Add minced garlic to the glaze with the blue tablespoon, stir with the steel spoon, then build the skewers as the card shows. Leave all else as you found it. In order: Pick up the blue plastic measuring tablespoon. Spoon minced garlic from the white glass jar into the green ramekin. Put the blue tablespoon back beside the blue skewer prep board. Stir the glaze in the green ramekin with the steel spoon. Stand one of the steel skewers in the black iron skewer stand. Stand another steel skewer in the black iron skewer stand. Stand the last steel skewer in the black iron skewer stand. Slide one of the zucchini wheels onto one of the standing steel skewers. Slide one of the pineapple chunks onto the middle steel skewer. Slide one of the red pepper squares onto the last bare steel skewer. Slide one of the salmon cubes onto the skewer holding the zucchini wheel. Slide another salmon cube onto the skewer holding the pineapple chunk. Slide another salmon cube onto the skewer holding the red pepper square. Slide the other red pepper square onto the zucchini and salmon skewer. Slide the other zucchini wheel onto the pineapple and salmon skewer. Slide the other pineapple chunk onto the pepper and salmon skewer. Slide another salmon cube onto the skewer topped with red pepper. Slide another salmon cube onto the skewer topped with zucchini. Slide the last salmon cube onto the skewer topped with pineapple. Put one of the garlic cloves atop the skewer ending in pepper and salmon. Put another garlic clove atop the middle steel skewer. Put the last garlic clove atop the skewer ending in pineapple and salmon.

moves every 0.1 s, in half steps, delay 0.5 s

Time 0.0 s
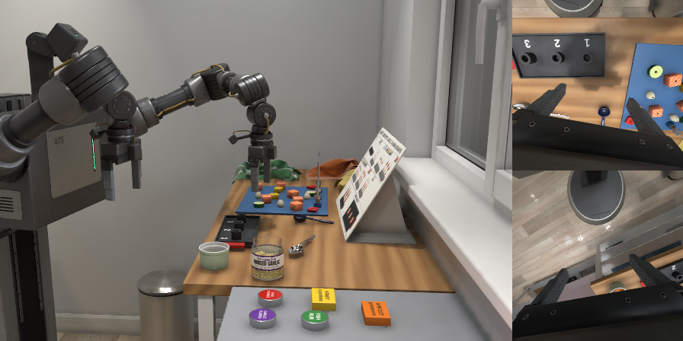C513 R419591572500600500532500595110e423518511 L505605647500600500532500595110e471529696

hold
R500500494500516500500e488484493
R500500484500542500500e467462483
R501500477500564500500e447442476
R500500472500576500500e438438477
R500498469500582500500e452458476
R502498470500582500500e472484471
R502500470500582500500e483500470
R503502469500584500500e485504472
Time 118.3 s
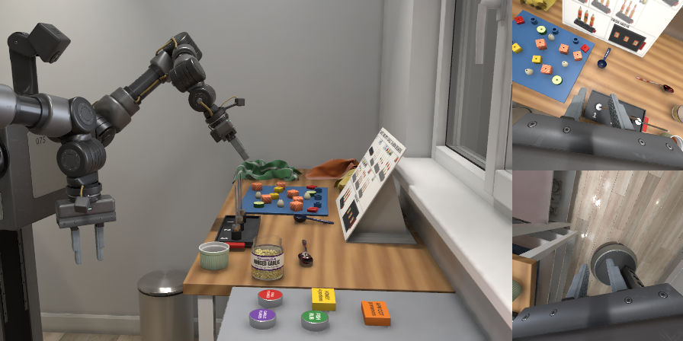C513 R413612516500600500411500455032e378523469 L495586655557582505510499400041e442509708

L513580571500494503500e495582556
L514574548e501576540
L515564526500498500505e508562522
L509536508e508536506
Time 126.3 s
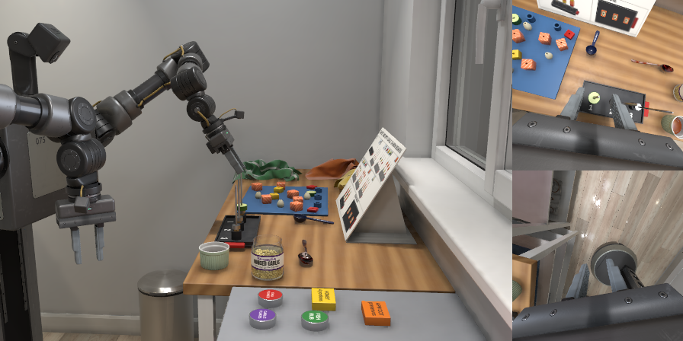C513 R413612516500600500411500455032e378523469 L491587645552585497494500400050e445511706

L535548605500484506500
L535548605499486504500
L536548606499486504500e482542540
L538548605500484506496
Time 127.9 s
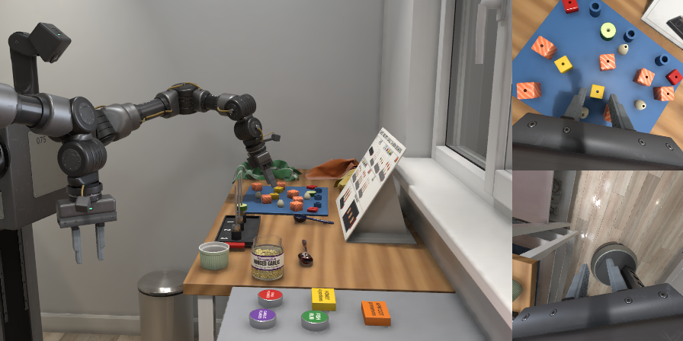C513 R413612516500600500411500455032e378523469 L516619712539592510525500403041e439545737

L510556503501498498500
L509548505
L506526502
hold
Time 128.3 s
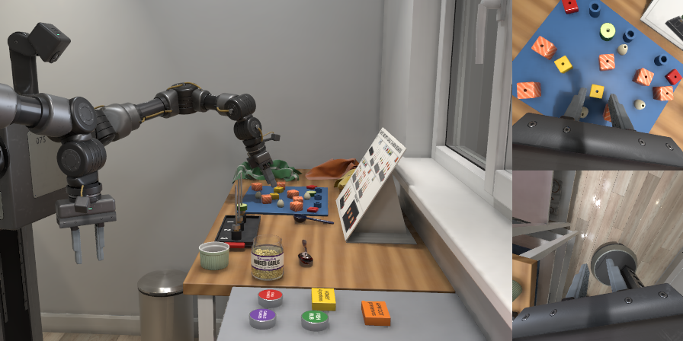C513 R413612516500600500411500455032e378523469 L516620712539591510525500403041e439546736

hold
L498500499500500500482
hold
hold
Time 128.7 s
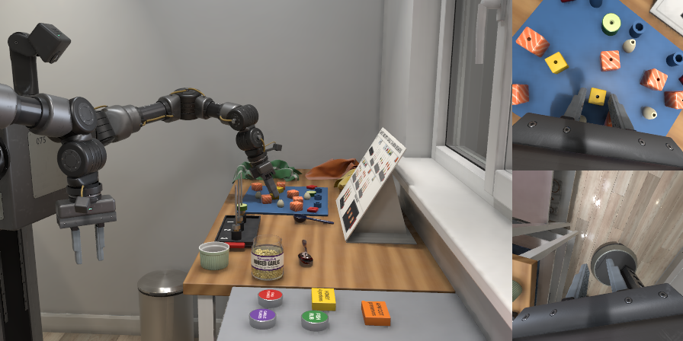C513 R413612516500600500411500455032e378523469 L518630713539591511527500404041e441551736

hold
L500494497
L502466491
L505436478
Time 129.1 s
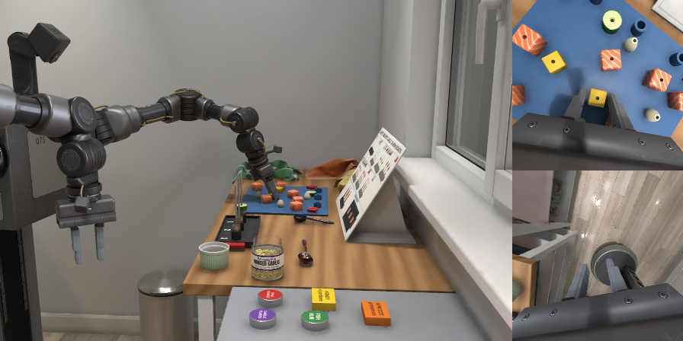C513 R413612516500600500411500455032e378523469 L518630712540591511527500404037e441551736

L510420451500502500500
L512422424500506500500
L509428406500510500500
L501434402502512501500
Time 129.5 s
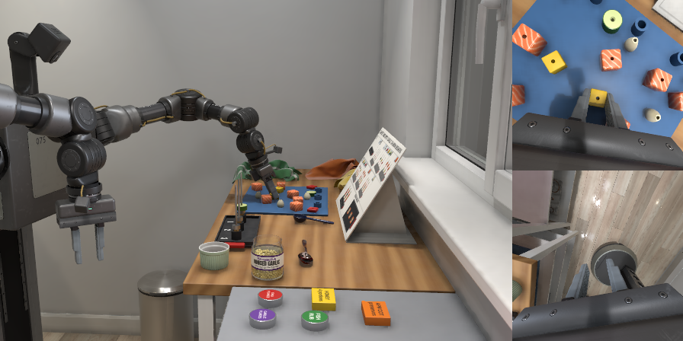C513 R413612516500600500411500455032e378523469 L518630712539591511527500404027e441550735

L490440400499512502500e525448448
L482444396499512502500e518436444
L474448394500512500500e513436443
L469450393500512500500e510436441
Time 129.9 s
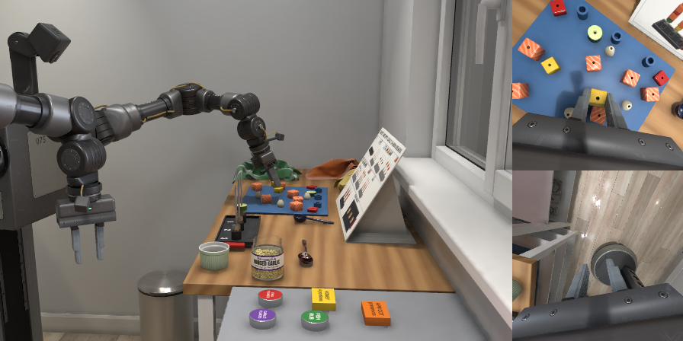C513 R413612516500600500411500455032e378523470 L520614701540591509524500403027e446542729

L467454396500510500500e508442441
L467456396499512502500e506440434
L464458397499512502500e501440430
L462458395500512500500e501446430
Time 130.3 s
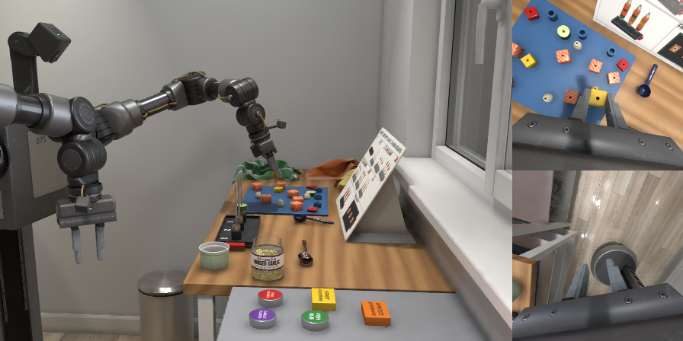C513 R413612516500600500411500455032e378523470 L518602680540591506515500401027e450530717

L455464395500512500500e502458432
L450472398499512502500e500462435
L440482403499512502500e490456434
L433494412500512500500e489460439
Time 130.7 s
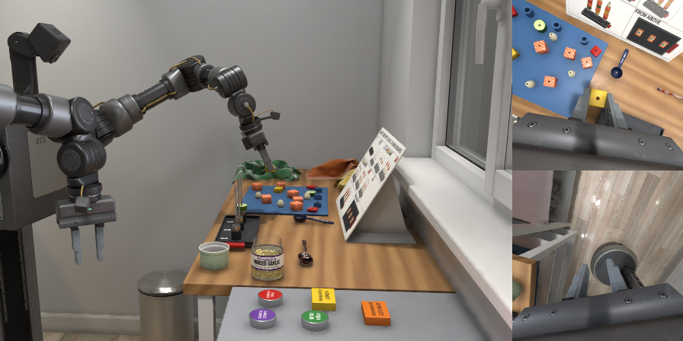C513 R413612516500600500411500455032e378523470 L511593658541591503507500400027e451518704

L434504429500510500500e493474450
L446506447499508502500
L469506471
L489504491
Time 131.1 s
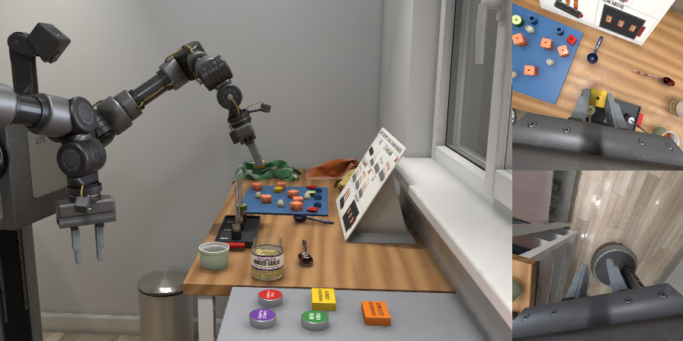C513 R413612516500600500411500455032e378523470 L501586637541591500499500400027e450509690

L500502500500500500500
hold
L500500500
L502510501
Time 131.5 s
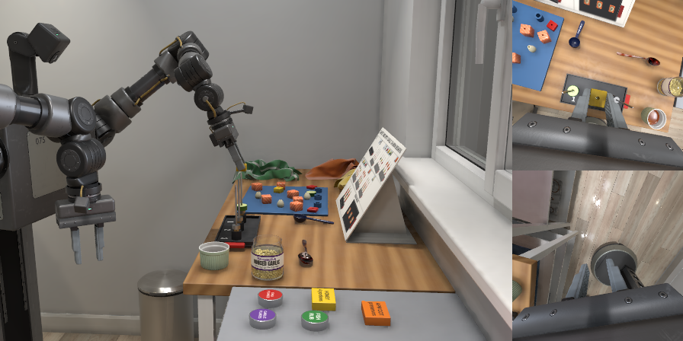C513 R413612516500600500411500455032e378523470 L489586623541591497493500400027e449505682

L502520504
L502526504
L502530501
L500542500
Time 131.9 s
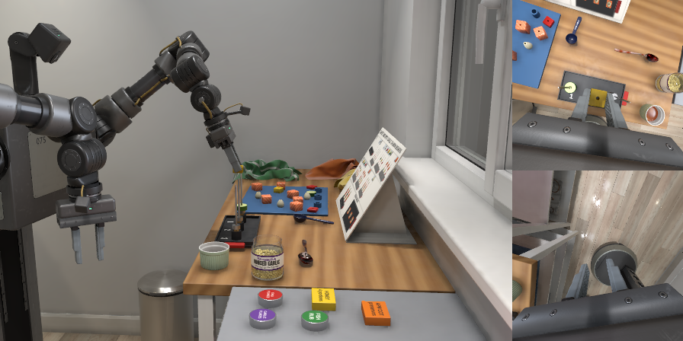C513 R413612516500600500411500455032e378523469 L489587623541591497492500400027e449505682

L500556500
L500574500e527536489
L502584501e530542486
L500584500
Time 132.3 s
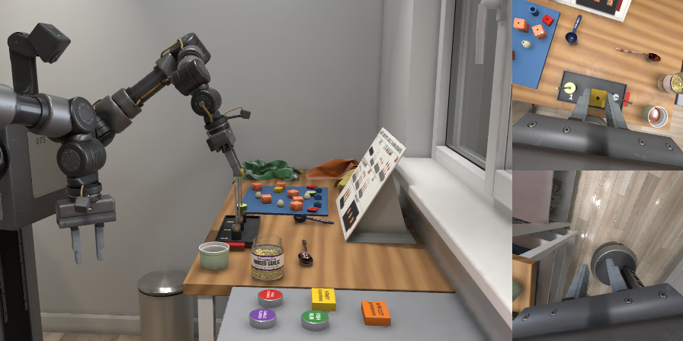C513 R413612516500600500411500455032e378523469 L489591623541591497493500400027e451508681

L499578502
L497560500
L499538502
L500516500
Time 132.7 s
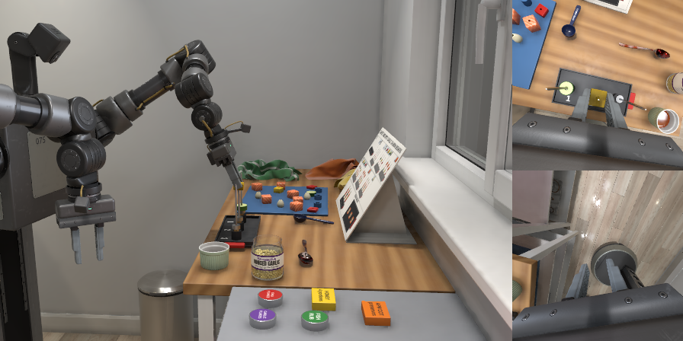C513 R413612516500600500411500455032e378523469 L489603623541591497492500400027e457515679

hold
hold
L500498500500500500514
hold
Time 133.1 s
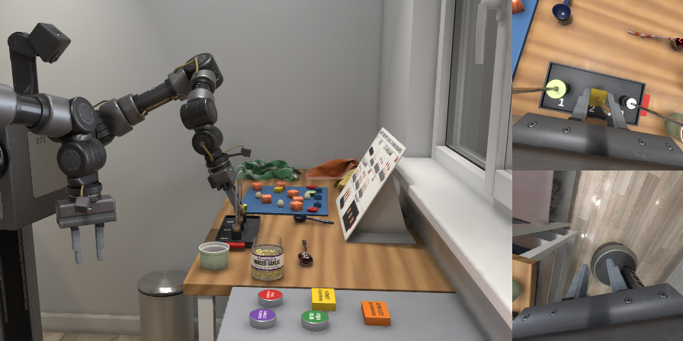C513 R413612516500600500411500455032e378523469 L489618623541591497492500400027e462523677

hold
hold
L500494500
L500468500
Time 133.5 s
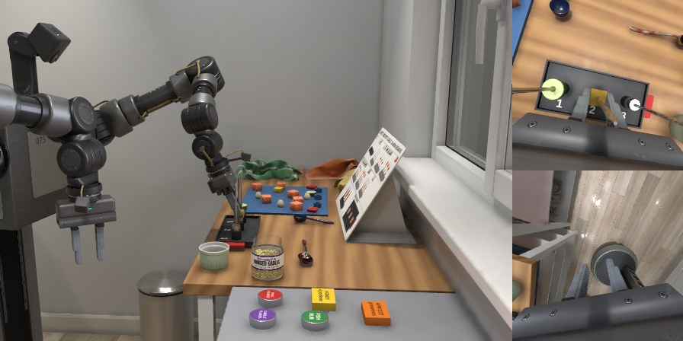C513 R413612516500600500411500455032e378523469 L489619623541591497492500400027e462524677

L500436500
L499408502e465440517
L497394500e457434517
L500392500e456438518
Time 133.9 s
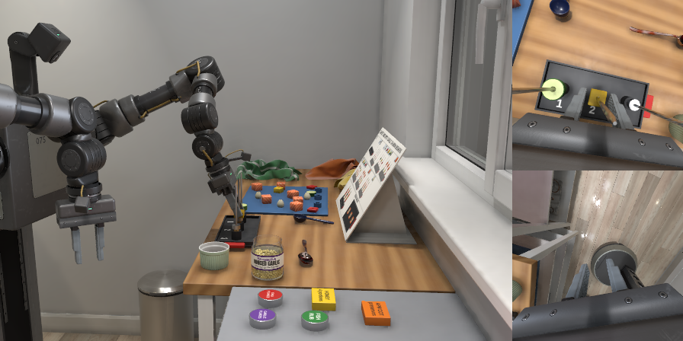C513 R413612516500600500411500455032e378523469 L489619623541591497492500400041e462524677

L509398508500502500500e461450522
L532430530500506497500e474476543
L557468556500512497500e489506563
L573508572498514496500e502532572
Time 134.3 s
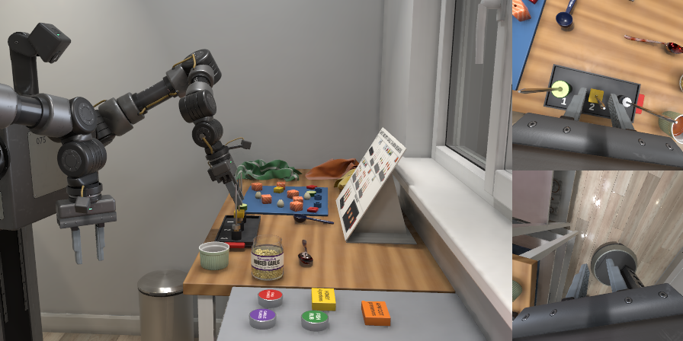C513 R413612516500600500411500455032e378523469 L489605623541591497492500400041e455513680

L577528573498514496500
L574540570498514493500
L571542568498516493504e513570568
L571542568498516493500e510570566
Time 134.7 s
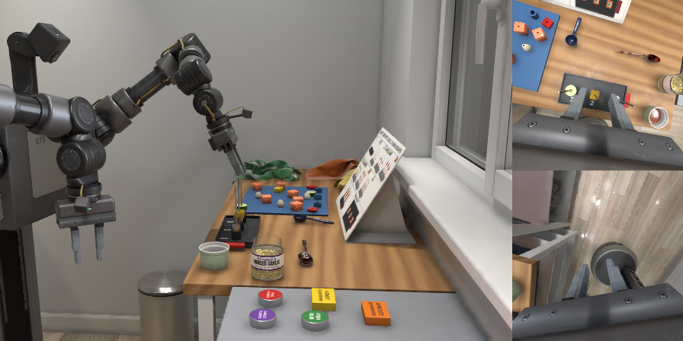C513 R413612516500600500411500455032e378523469 L493587627542591495489500401041e450508689

L572542570500514494500e506564555
L573542569498514493500e506566549
L573542569498514493500e502564544
L573542569498514493500
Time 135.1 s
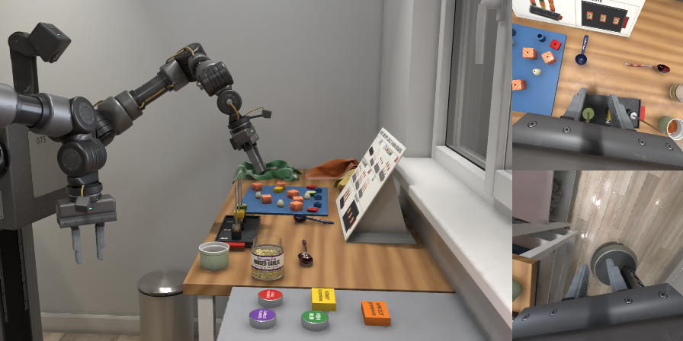C513 R413612516500600500411500455032e378523469 L509593642544589490479499402041e452519703

L571542568498516493500
L569544563498516493500
L566548561500514494503
L555554541500508494500
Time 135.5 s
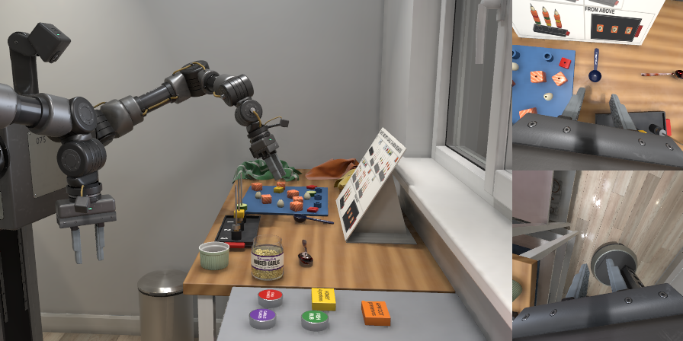C513 R413612516500600500411500455032e378523469 L524602656545588484468499405045e453532713

L536554517500504497495
L517536501
hold
hold
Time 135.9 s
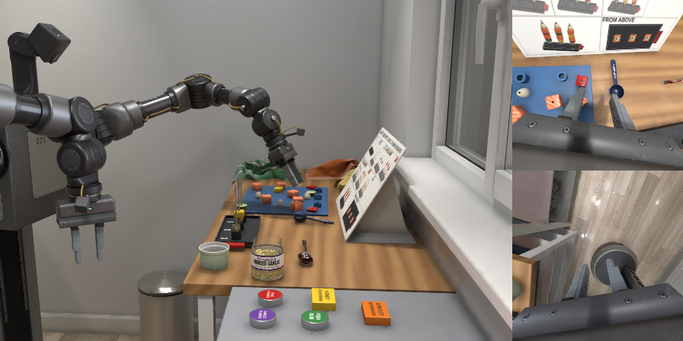C513 R413612516500600500411500455032e378523469 L539611670547586478458499409045e454541716

hold
hold
hold
L505524497500496500500
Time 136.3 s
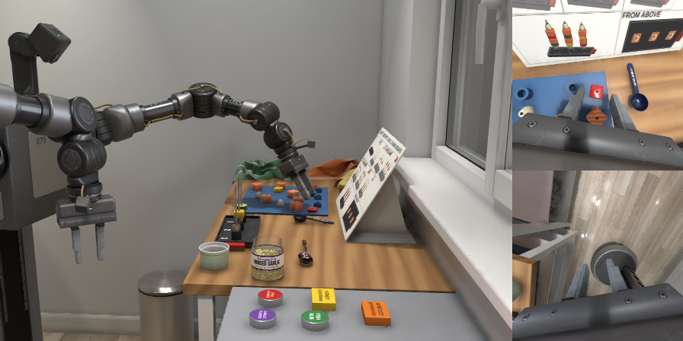C513 R413612516500600500411500455032e378523469 L545620674547585476455500411043e457546714

L511546493500492500500
L512558492500492500500
L512546492
L507528498
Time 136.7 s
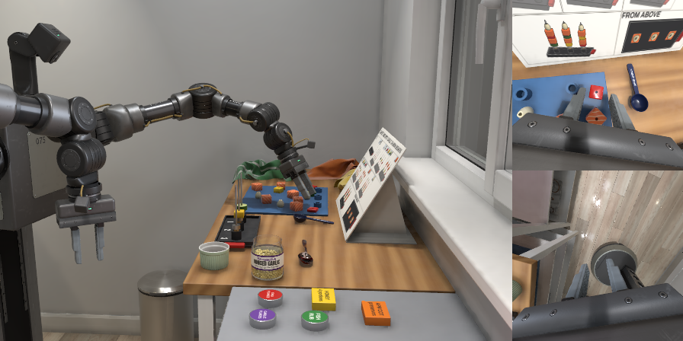C513 R413612516500600500411500455032e378523469 L545620674547585476455500411043e457546715

hold
hold
L498498499500500500483
hold
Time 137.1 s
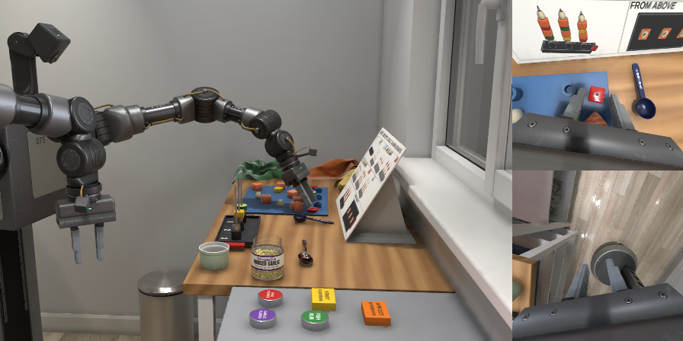C513 R413612516500600500411500455032e378523469 L547628672548585478459500409043e459551711

hold
hold
L497494500
L492470494e493478505
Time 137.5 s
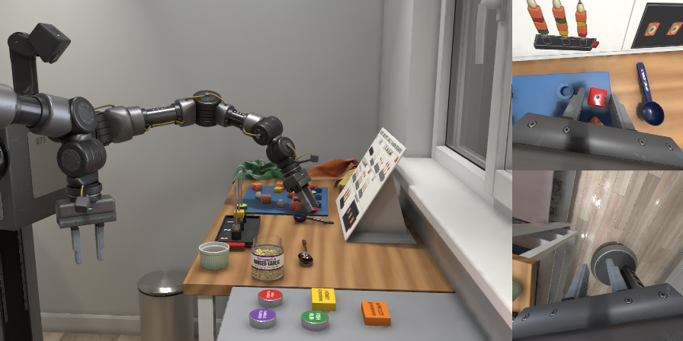C513 R413612516500600500411500455032e378523469 L548630672548585478459500409043e460552711

L484444482500498500495e492462504
L464436459500494500500e488454505
L446442439500490500500
L437448429500490500500
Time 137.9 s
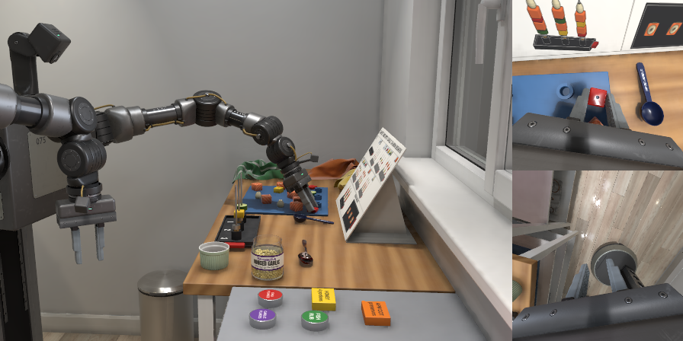C513 R413612516500600500411500455032e378523469 L548630672548585478459500409030e460552711

L437450426500490500500
L437450426500490500500
L435452428502490501500
L435450425502490501500
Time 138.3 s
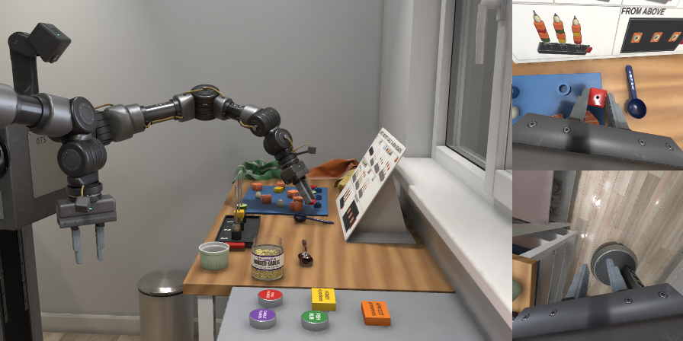C513 R413612516500600500411500455032e378523469 L542620666549585480462500408030e457544712

L435450425500488503500e504448451
L435450425499488502500e502444444
L434450426500490500500
L435452428502490501500
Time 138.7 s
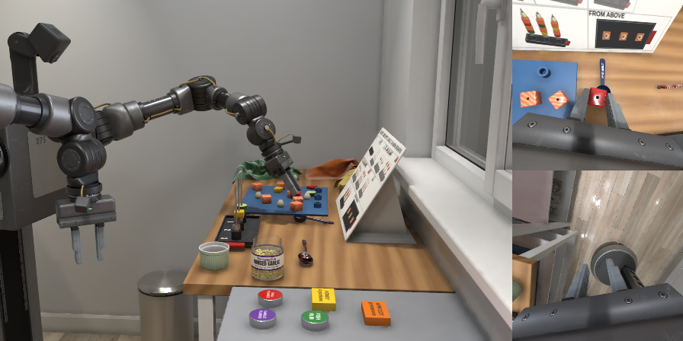C513 R413612516500600500411500455032e378523470 L530610652551584483469500405030e457536709

L435452428502490501500
L435454425500490500500e487436419
L434458424500490500500e477428413
L431468424500490503500e473434407
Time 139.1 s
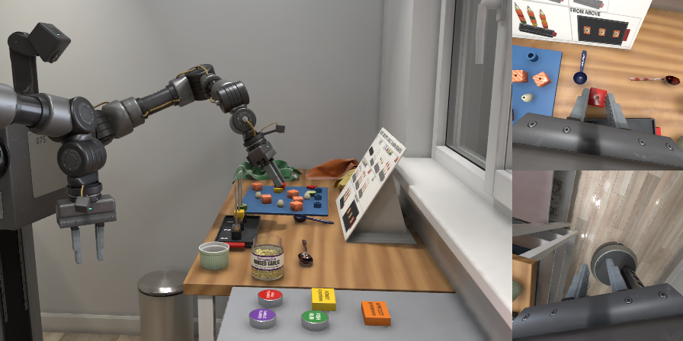C513 R413612516500600500411500455032e378523470 L518601638552584487476500403030e457528701

L431478424500490503500e467440402
L442492433500490500500e471456410
L454502449500492500500e481476429
L473504470
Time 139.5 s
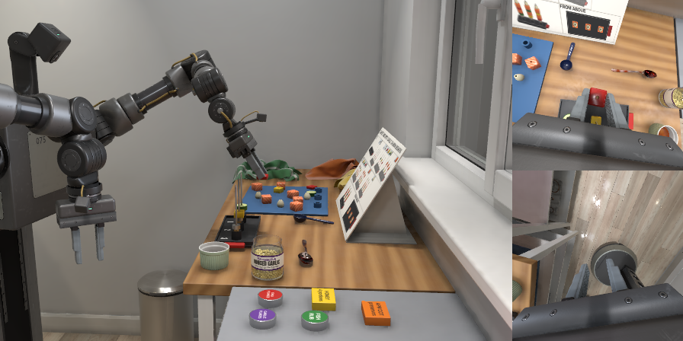C513 R413612516500600500411500455032e378523470 L503590621553584491484500401030e455513682

hold
L499500502
hold
L500502500
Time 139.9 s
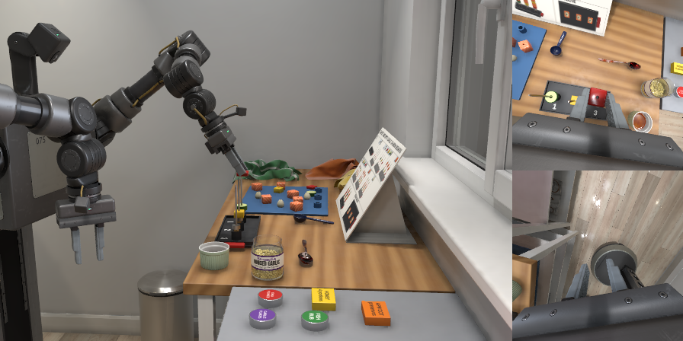C513 R413612516500600500411500455032e378523470 L490586607553585496491500400030e450504664

L500510500
L500520500
L502526501
L502530501
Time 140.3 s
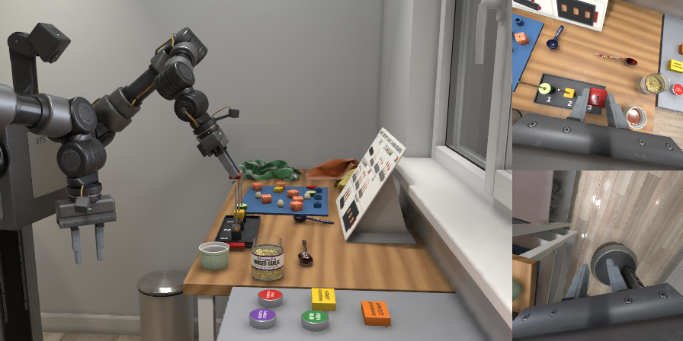C513 R413612516500600500411500455032e378523469 L487587604553585496492500400030e449503663

L500544500
L498556499
L500574500
L500584500e528546476
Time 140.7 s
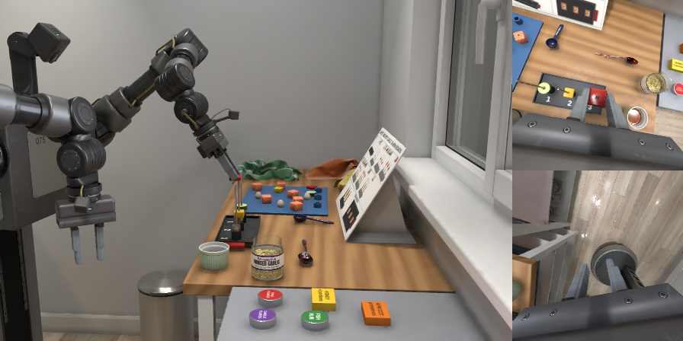C513 R413612516500600500411500455032e378523469 L487589604553585496492500400030e451505662

L500588500
L500578500
L500558500
L499538502
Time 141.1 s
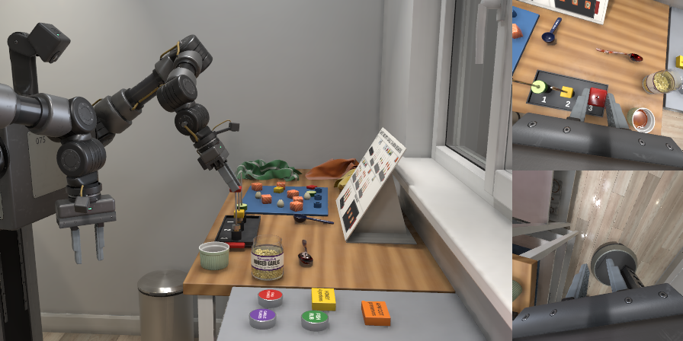C513 R413612516500600500411500455032e378523469 L487599604553585496492500400030e455512659

L497518500
hold
hold
hold
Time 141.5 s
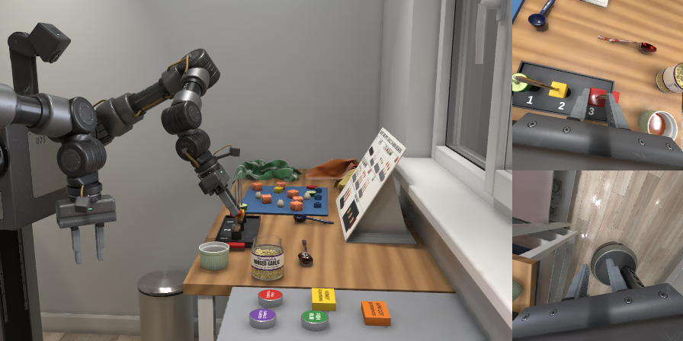C513 R413612516500600500411500455032e378523469 L488616604553585496492500400030e461522655

L502500501500500500514
hold
hold
hold
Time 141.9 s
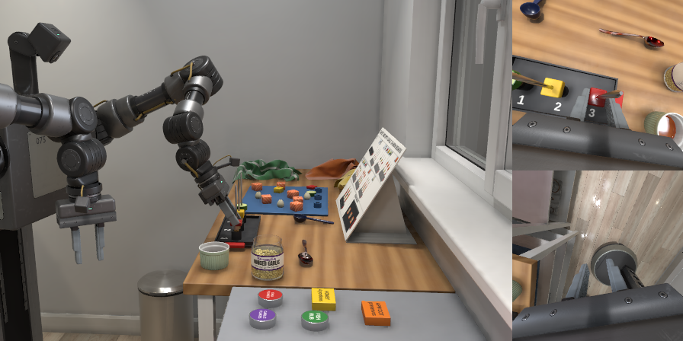C513 R413612516500600500411500455032e378523469 L487619604553585496492500400030e461524654

L498494499
L500464500
L500432500
L499404502e467434524
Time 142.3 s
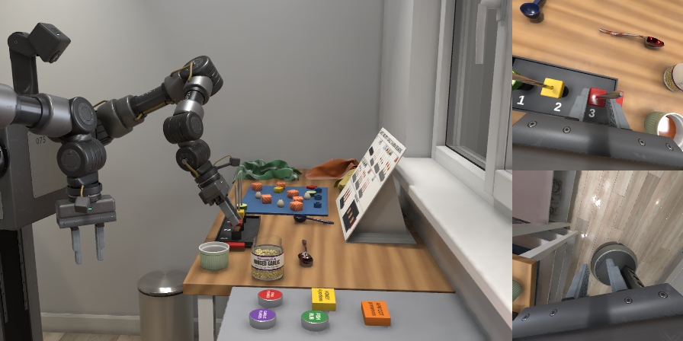C513 R413612516500600500411500455032e378523469 L488619604553585496492500400040e461524654

L499392502e460430526
L502388504500498500500e457432532
L508398515500496500500e460444535
L528432544500490500500
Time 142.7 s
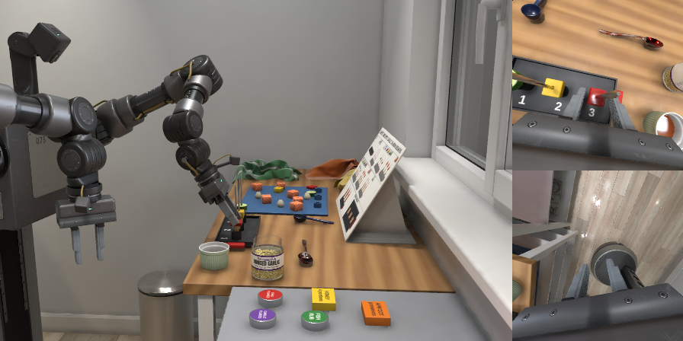C513 R413612516500600500411500455032e378523469 L488617604553585496492500400044e461522655

L549470575500482500500
L559508594500476500500
L561530598500476500500
L558540593500476500500
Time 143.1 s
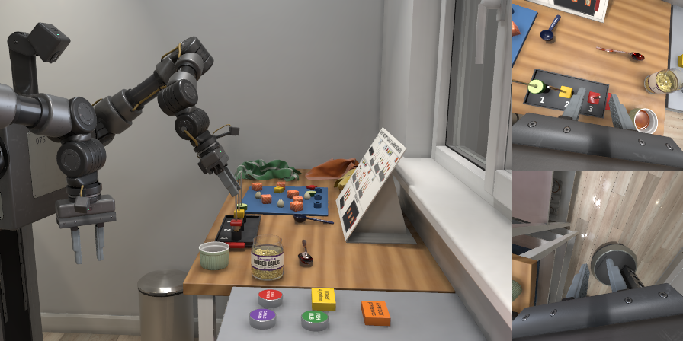C513 R413612516500600500411500455032e378523469 L488593605553585496492500400044e451506663

L558540593500476500500e515532547
L555540593501476498500
L555540593501476498500
L557542594500476500500
